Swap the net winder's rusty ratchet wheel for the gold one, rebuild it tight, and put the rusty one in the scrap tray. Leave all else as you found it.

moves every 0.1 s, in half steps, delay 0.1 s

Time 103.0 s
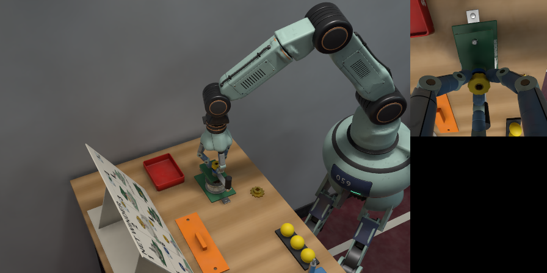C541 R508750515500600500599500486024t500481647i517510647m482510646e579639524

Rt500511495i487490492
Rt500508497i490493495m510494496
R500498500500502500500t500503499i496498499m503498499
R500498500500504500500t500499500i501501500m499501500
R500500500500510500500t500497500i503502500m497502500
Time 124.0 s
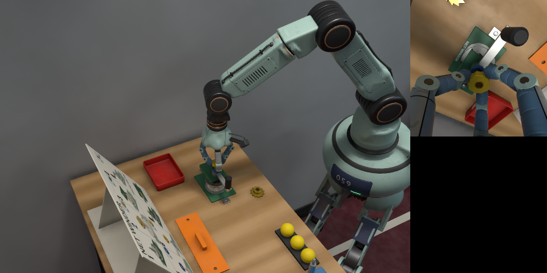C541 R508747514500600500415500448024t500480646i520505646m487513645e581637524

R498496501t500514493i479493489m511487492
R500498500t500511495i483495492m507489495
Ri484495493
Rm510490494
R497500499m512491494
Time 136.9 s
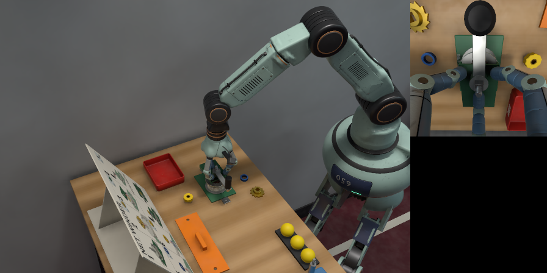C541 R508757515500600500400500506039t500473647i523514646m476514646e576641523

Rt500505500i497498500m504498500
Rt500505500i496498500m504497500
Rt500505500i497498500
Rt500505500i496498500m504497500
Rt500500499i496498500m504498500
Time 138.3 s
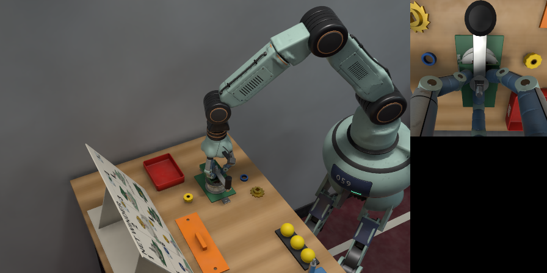C541 R508757515500600500400500506021t500482647i517510646m485509646e576641523

hold
Rt500513494i486492493m513492493
Rt500515493i484491491m515491491
Rt500516492i482490490m517490490
R497498499t500517491i481489489m518489489
R497486499
R497468499t500517492
R497448499
R499438498
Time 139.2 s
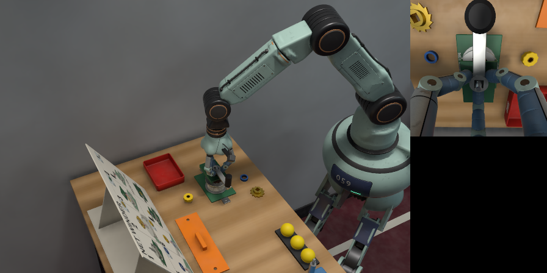C541 R508751515500600500400500506020t500482647i517509646m485508646e579639523

R515442482i482490490m517490490
R538454462t500513494i487491493m513493493
R556472445t500514493i485490491m515492492
R563490437t500516492i482489489m517490490
R561518440t500517492i481488489m518489490
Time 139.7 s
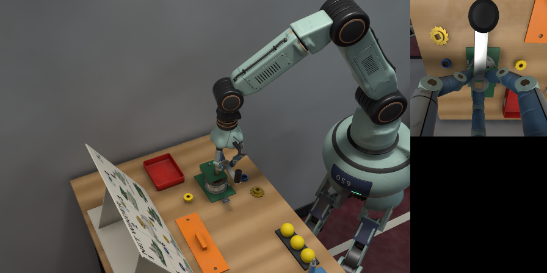C541 R518741504499600500400499506020t500482647i516510646m485508646e590632521

R553544447
R542566460
R528580473
R514584485
R506580494
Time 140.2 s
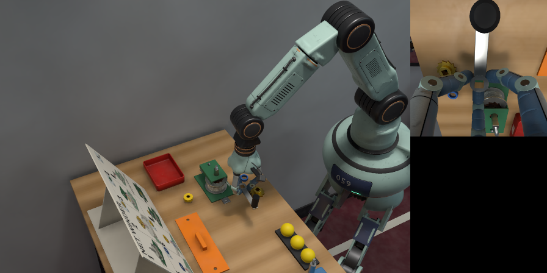C541 R528759494500600500400500506020t500483647i516510646m485508646e587636515

R503566498500500500500
R502546499
R500532500
R500522500
R501512502
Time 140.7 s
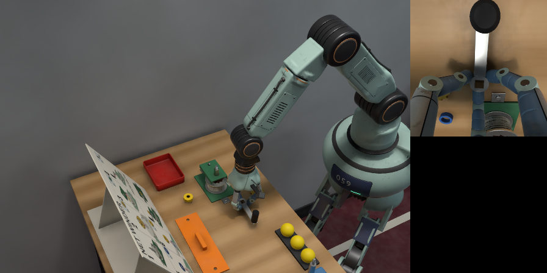C541 R528771494500600500400500506020t500483646i516510646m485508646e580642512

Ri482487489m519490489
R500502500
hold
R500500500
hold
Rt500511495i488491493m513493493
Rt500503499i497498499m503498499
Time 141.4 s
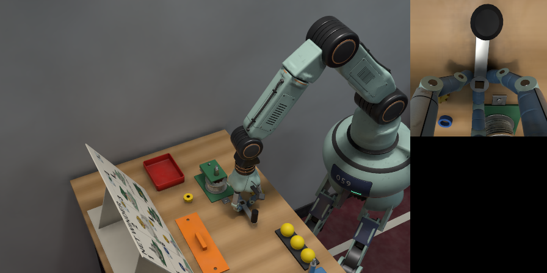C541 R528772494500600500400500506020t500483646i516510646m485509646e580642512

Rt500498500i501501500m499501500
Rt500496500i503502500m497502500
Rt500493500i505503500m495503500
Rt500491500i508503500m493504500
Rt500494500i504501500m495503500
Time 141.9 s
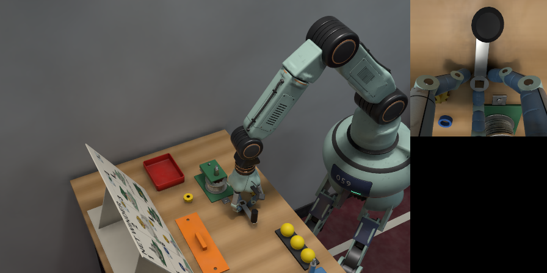C541 R528772494500600500400500506034t500475647i522514646m479512647e580642512

hold
hold
R500498500
R500490500
R500470500
R498446501t500492500i507504500m493504500
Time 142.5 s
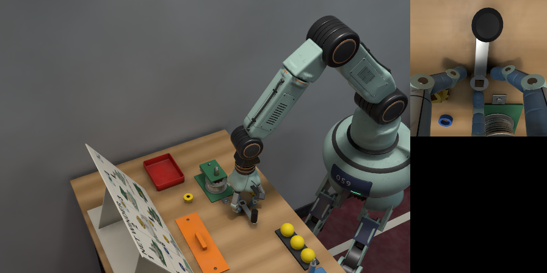C541 R528770494500600500400500506039t500472647i524514646m476514647e582641512

R494422506t500480500i518510500m483510500
R487410514
R474412531i511506500
R458428547m495503500
R443456562
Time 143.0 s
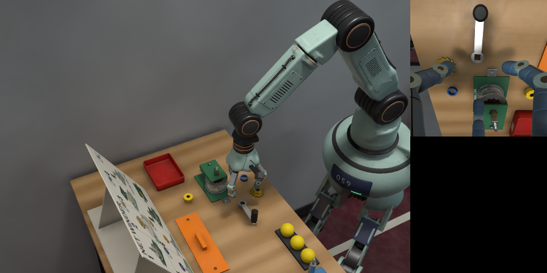C541 R524749499500600500400500506077t500453647i540523646m460523647e589633519

R436480570
R432500575500500500500
R436520570
R451546555
R466562538
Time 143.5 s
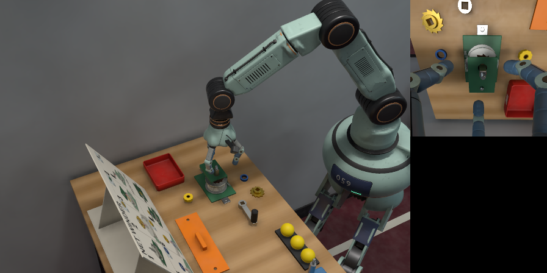C541 R507748518500600499400500506079t500453647i541524647m459524647e578639525

R483562519
R496548505
R502528499
hold
hold
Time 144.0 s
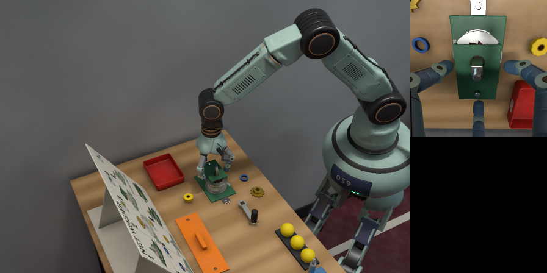C541 R504760521500600500400500506079t500453647i541524647m459524647e572644525

Rt500505500i496498500m504498500
hold
Rt500505500i496498500m504497500
Rt500505500i496497500m504497500
Rt500505500i496497500m505497500
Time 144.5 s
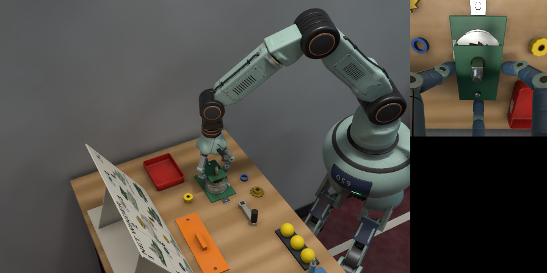C541 R504760521500600500400500506069t500458647i537521647m463521647e573644525

Rt500501500i496497500m505498500
Rt500502500i499499500m502499500
Rt500506499i494497499m505497499
Rt500508498i492496498m507496498
Rt500508498i492495498m508495498
Ri493494498
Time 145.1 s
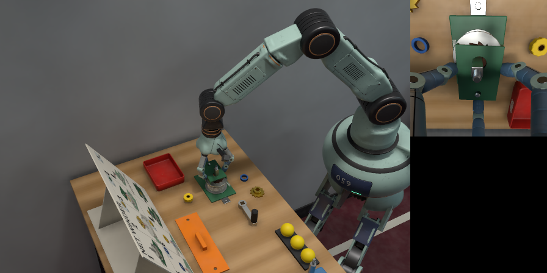C541 R504760521500600500400500506064t500460647i534521647m466519647e573644525

R500492500
R500472500
R500450500
R500432500
R500428512
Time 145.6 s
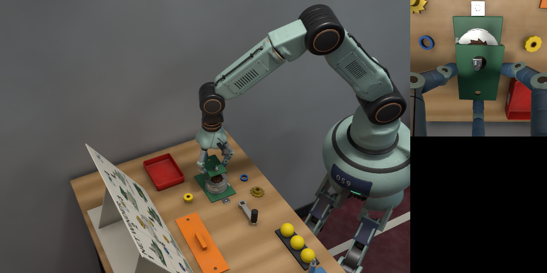C541 R504750521499600500400499506064t500460647i535521646m466519647e577640526

R497442543
R496460574
R493480593
R495500597
R495526593
